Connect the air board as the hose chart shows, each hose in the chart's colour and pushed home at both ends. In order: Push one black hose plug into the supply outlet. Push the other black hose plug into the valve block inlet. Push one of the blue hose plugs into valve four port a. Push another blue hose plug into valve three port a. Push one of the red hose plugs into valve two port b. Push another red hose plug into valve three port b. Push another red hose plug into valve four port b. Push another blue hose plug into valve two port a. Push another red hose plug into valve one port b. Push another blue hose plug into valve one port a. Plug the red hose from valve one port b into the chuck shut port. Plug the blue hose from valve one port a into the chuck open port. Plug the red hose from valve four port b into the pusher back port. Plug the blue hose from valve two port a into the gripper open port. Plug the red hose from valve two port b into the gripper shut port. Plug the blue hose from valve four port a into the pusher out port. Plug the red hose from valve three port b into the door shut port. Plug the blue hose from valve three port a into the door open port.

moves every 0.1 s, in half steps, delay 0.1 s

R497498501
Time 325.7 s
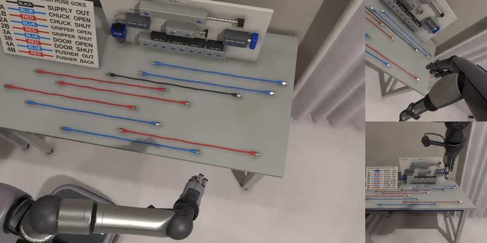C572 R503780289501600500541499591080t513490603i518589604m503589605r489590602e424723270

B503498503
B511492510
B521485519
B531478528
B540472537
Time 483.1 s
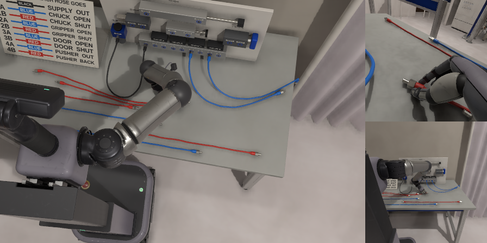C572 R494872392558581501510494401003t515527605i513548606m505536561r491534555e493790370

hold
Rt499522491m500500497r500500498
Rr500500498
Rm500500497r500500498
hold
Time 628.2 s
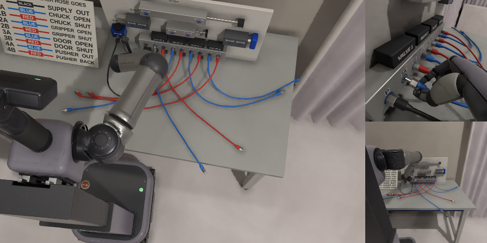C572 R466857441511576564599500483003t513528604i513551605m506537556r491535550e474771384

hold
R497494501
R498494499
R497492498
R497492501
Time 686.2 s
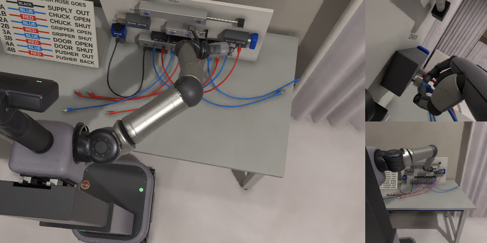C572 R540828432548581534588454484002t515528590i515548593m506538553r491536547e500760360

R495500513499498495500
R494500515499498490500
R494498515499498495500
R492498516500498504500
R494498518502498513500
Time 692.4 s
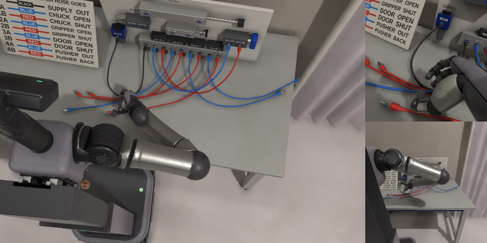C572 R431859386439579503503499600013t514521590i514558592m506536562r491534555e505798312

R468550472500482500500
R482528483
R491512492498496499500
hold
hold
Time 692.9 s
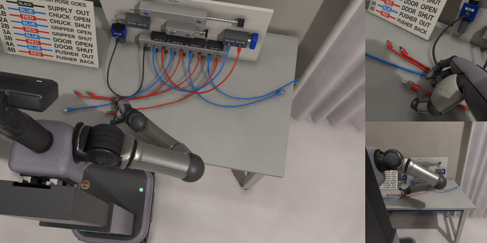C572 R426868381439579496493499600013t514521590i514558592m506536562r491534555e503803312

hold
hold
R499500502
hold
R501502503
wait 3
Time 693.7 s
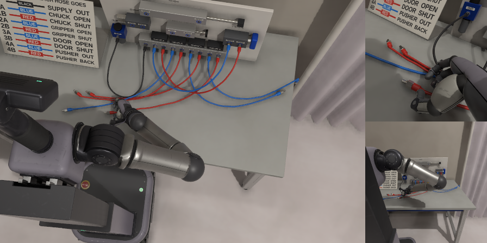C572 R426868381439579496493500600013t514521590i514558592m506536562r491534555e503803313

R483514501500504500500
R470528503500508500500
R468534502
R478532501
R488524500
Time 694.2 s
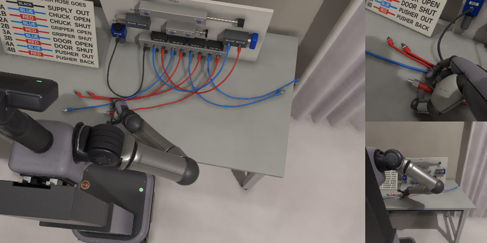C572 R422873382439579498496500600013t514521590i514558592m506536562r491534555e498810310

R496516500
hold
R498506499m500500501
Rr501500501
Rt500505500i500495500
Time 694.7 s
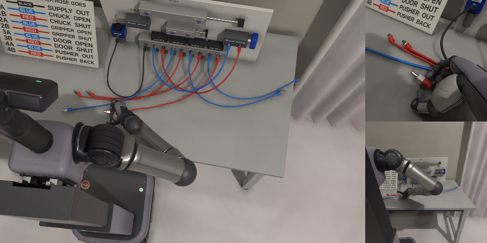C572 R421874382439579498496499600013t514521590i514558592m506536562r491534555e497811310

Rr500500501
Ri500495500
Ri501495500
Ri500500499
Rt500501500i500501499
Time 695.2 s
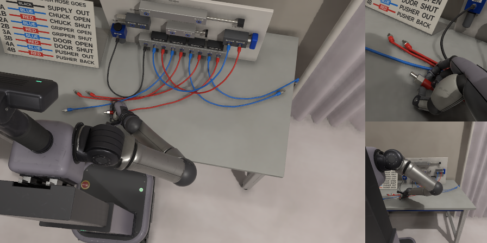C572 R421874382439579498496499600005t514526590i515552592m506536562r491533555e497811310

Rt501502500
Rt501503500
Rt500503500
Rt500503500
Rt500500499i500499500
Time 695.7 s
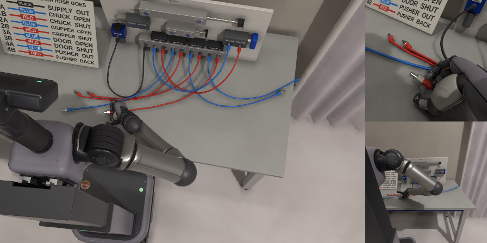C572 R421874382439579498496499600003t515529591i515554591m506536562r491534555e497811310

Rt501505497i501494498m500500499r500500499
Rt501510494i502489495m500500497r500500498
Rt501512494i502488494r500500498
Ri502489494m500500497r500500498
Rm500500497r500500498
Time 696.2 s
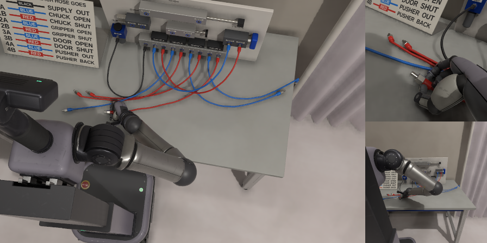C572 R421875382439579498496499600001t515530589i515551590m506536559r491534553e497811310

Rt502512494r500500498
Ri502489495m500500497r500500498
hold
Rm500500498r500501498
hold
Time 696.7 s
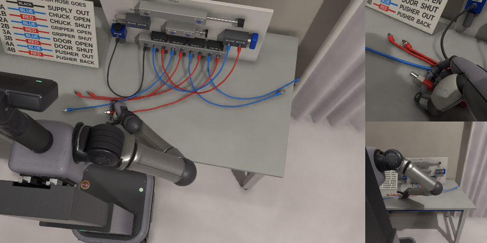C572 R421875382439579498496499600000t515531589i515551591m506536555r491535550e497811310

R498494499i502488494m500501498r500501498
R500478500
R513460505501504503500
R534446513501512505500t501508496i502492496m500501499r500501498
R554442518500518507500t500505498i501495498e527450479
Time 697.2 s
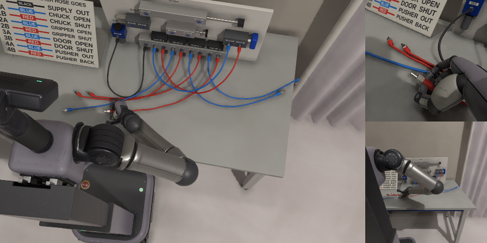C572 R424869383438578500499499600001t515531589i515551591m506538553r491536548e499807310

R565442520499522509500
R569444520499524509500t501507497i501493497
R572444520500524507500t501508496i501492496
R573446518502526504500t501510495i501490495
R575448515502526501500t501511494i502489494
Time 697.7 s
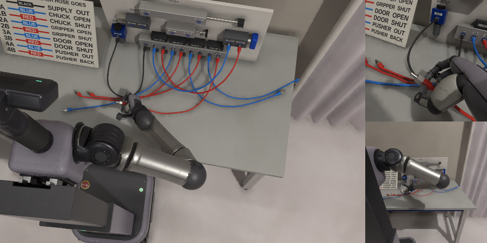C572 R439857387435575511517500599002t515530590i515551591m506538552r491536547e505795304

R575450515500528500500t502512494i503488494
R577450516500528500500i503488493
R576450517500528500500t502512494e493468456
R576450517500530500500
R577450516501530498500
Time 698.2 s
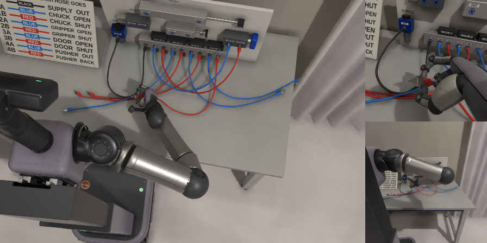C572 R458845391439574526539500592000t513532589i524548591m506538552r491536547e505786296

R577452516501528498500t504510495i493491495
R574454516500530496500t505512494i494490494
R567460521498532492500t505510495i496490494
R556464524498534487500t504509496i500491495
R546468525496536484500t503505498i498494497
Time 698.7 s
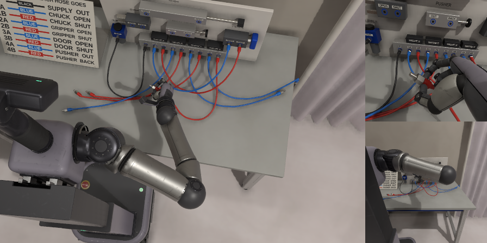C572 R474836395450578539560498580001t516531590i517551592m506538552r491536547e502784290

R540468526497536482500t502505498i499495497
R539470528495538481500
R538470530495538481500
R537468531495538481500
R535470530495536481500e523502558
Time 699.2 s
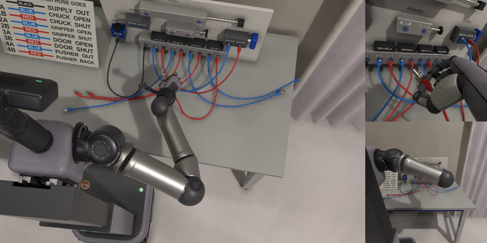C572 R482830401471584546578492563002t517530590i515551592m506538552r491536547e503789295

R535470530496536479500
R538470530496536479500
R540468531496538479500
R538472530495538481500
R533476531495538481500t499505497
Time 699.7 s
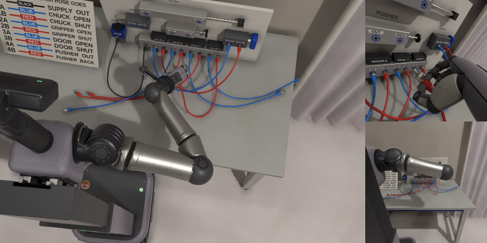C572 R492824407497588548590481539002t517530590i515551592m506538552r491536547e510782312

R527484533497538482500
R517496534498538480500t499507497i501493497
R509506536499538478500t500508496i502492496
R501512538501538479500t500510496i502491495
R497514540500538481500t500511495i502489494
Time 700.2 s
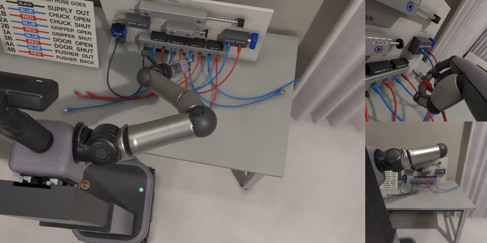C572 R497824414524587543594468513001t516531590i516551592m506538552r491536547e507756344

R495516539501538482500t501512494i502488493
R498516538500536481500i502487493
R498516538500536481500
R500514539499528486500
R501512540
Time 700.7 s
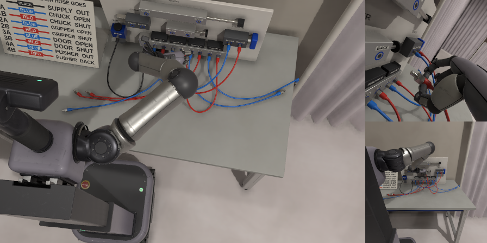C572 R498828424547582533588455486000t515531589i520550592m506538552r491536547e494756367

R501508533
R500502519501502498500
hold
Rt502508496i497491494
Rt501504498i496494496
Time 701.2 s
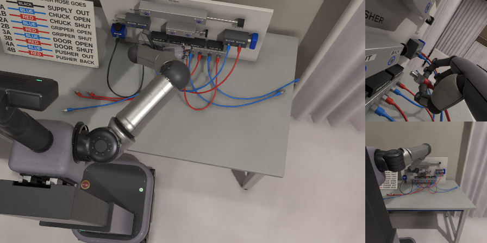C572 R499828428548581533588454485001t515531590i519550592m506538552r491536547e491757371

Rt502504498
Ri500495498
hold
R499498497
hold
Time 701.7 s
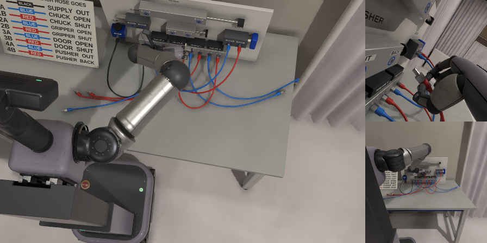C572 R499828427548581533588454485002t517530590i515551592m506538552r491536547e491757371

hold
R498496503493500503500t499507498i501494497
R500496512486500503500t499507497
R502496520478500506500
R504498525473502507500i501493496
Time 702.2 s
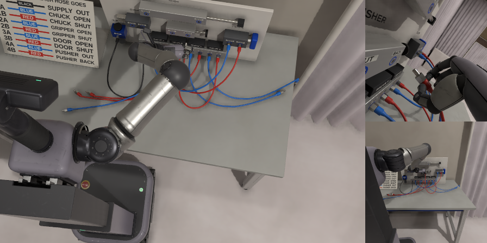C572 R499828429547584527588455488002t516530590i515551592m506538552r491536547e491756371

R504498528469502509500
R502498527469502509500
R502498524473500507500
R499498518481500505500
R499498509489500503500
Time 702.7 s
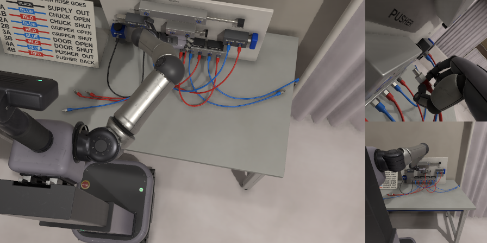C572 R500829434542591508591458496002t516530590i515551591m506538552r491536547e487756375

hold
hold
hold
R501498503
R500498507
R500500507
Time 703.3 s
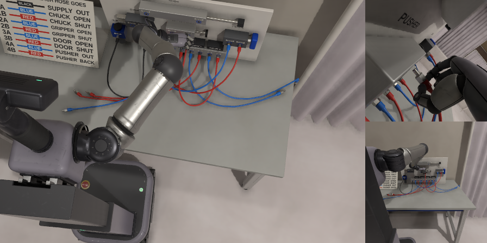C572 R500829435541591506591459497002t516530590i515551591m506538552r491536547e486757375

R499498506
R498498503
hold
R499498502
hold
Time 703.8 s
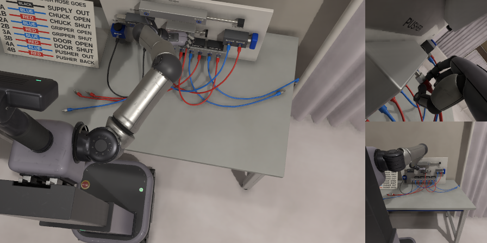C572 R501829436541591506591459496002t516530590i515551591m506538552r491536547e485757376

R500498504t499507497i501492496
Rt500509496i502491495
R499498506t500511495i502489494
R498498508t501512494i502488493
Rt502513493i503487492
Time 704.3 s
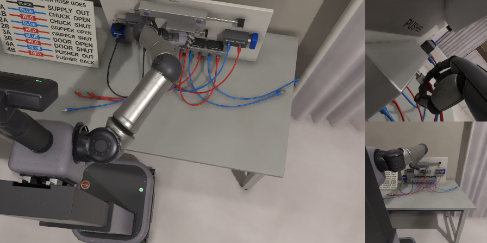C572 R501829436541591506591459496001t514531590i515551591m506538552r491536547e485757376

Rt502514492i503485491
Rt503514492
hold
hold
hold
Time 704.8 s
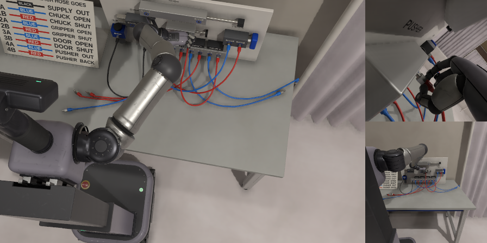C572 R501829436541591506591459496000t514531589i516551591m506538552r491536547e485757376

R496498502
R496498500
R494500494t502512494i502487492
R493498491t502513493i502486491
R496498491i503485491
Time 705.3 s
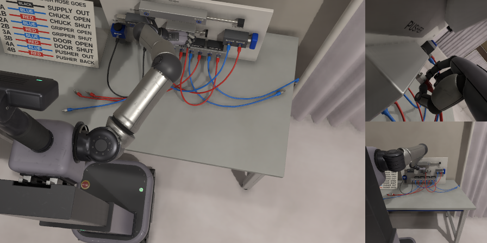C572 R501829437541591506591459497001t515531589i515551591m506538552r491536547e485757376

Rt501510496i502489494
Rt500505498i501493496
hold
hold
hold
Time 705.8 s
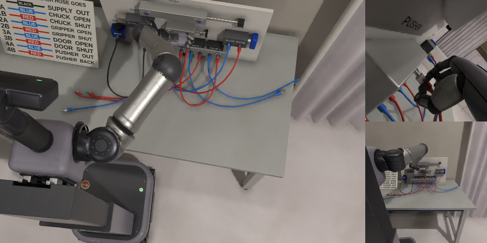C572 R501829436541591506591459497002t515530590i515551591m506538552r491536547e486757376

hold
hold
hold
R500498500
R502498501
R501498503e503508499
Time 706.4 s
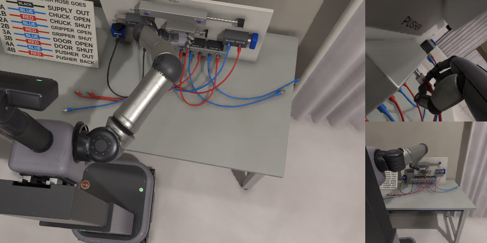C572 R501829436541591506591459496002t515530590i515551591m506538552r491536547e486757376

R501498503
R499496502
R499496502
R499498502
hold
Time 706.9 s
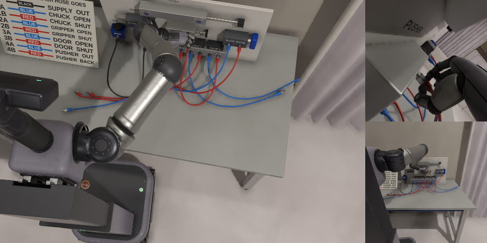C572 R501829437541591506591459497002t514530590i515551591m506538552r491536547e486758376

hold
R499498502
hold
hold
R497498501t501508497
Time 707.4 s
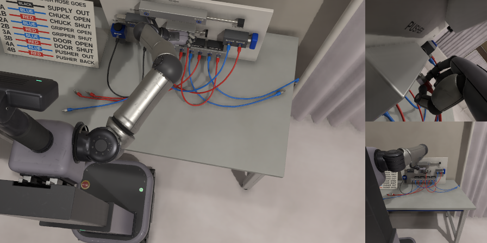C572 R501829437541591506591459496002t514530590i515551591m506538552r491536547e486758376

Rt502510496i502491496
Rt502511495i502490495
R497498501t502512493i502488493
Rt502513493i502487492
Rt502515492i503485491
R495498501501500498500
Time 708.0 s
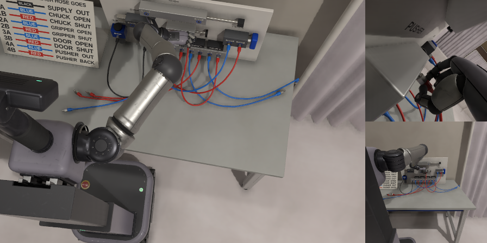C572 R501829437541591506591459496001t514531589i517551591m506538552r491536547e486758376

R492496502504498498500
R492496502508498498500
R492494502511498497500
R492494502515498495500
R492496502517496494500
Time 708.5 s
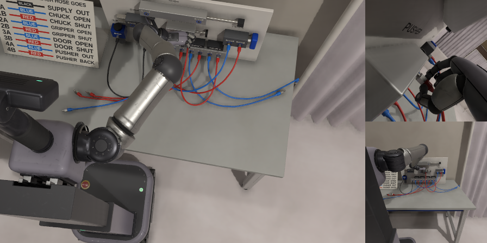C572 R501828437542590511591458495000t514532589i516551592m506538552r491536547e486758376

R493496503517496494500
R493494503517496494500
R493494503517498494500
R495496501516498496500
hold
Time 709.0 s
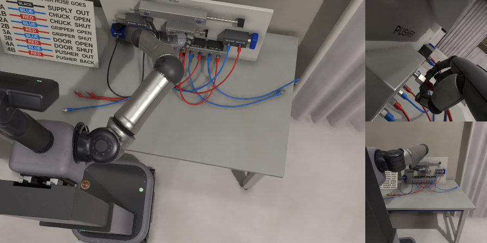C572 R500828438546586523589455491000t514532589i516551592m506538552r491536547e487758375

R495498501505498499500
R495496501
hold
Rt503513493
hold
R495494504499498497500
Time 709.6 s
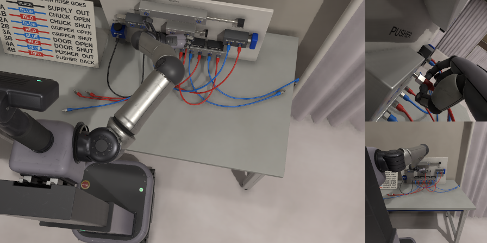C572 R500828438546585526589455490000t514532590i516551592m506538552r491536547e487758375

R494494506t503514492i503484489
R495496509
R495496509502500501500
R498496508
R496496507501500498500
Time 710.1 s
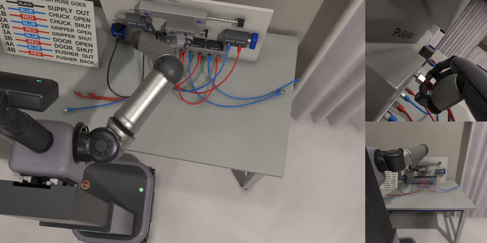C572 R500828438546585526589455490001t514531590i515551592m506538552r491536547e486758375

hold
hold
R497496505
hold
hold
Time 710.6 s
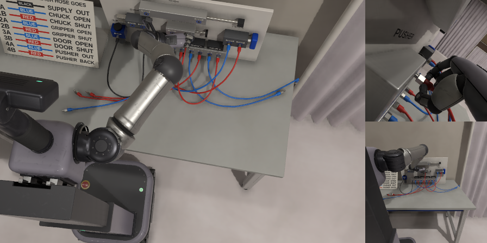C572 R500828439547584526588454490000t514532589i515551592m506538552r491536547e486758376

hold
R496496507
R498496508501500503500
R497496510
R498496511
R497494512500498496500
R497494512500498493500
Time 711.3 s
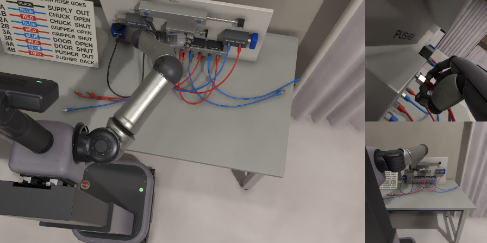C572 R500828439547585526588454490000t514532589i515551592m506538552r491536547e486758376

R496496514500498496500
R496496514501500503500
R496496514501500505500
R495496516501498505500
R494496518501498503500
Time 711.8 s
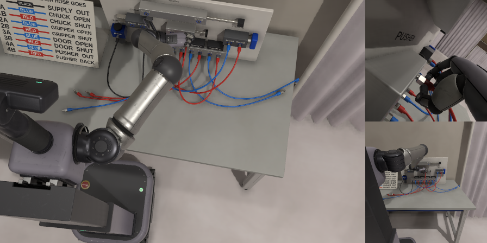C572 R500828439546585526589455489000t513532589i515551591m506538552r491536547e486758376

R493496519500498500500
hold
R495496513
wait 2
R497498505
R498498499t503511494i503487492
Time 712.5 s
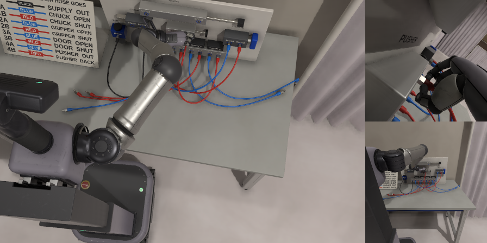C572 R500828440546585526589455490000t514532589i515551591m506538552r491536547e485758376

R498498496t501504498i501495498
R497496493501498498500t499499500i500501500
R493490491507496500500t499498500i500502500
R494486487515494502500t500497500i500503499
R493482480523492504500t500496500i500503499
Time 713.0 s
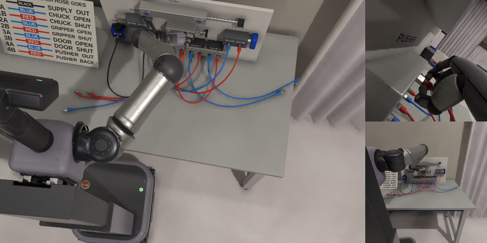C572 R500827440546584529589455490004t514529590i515554592m506538552r491536547e487757374

R494482475528490507500t500494501m500499504r500499504
R495486474528490507500m500499505r500497505
R496492475526492506500m500500505r500498506
R499496483t501499500m500500505r500499505
R499498490508498502500t501499500m500500505
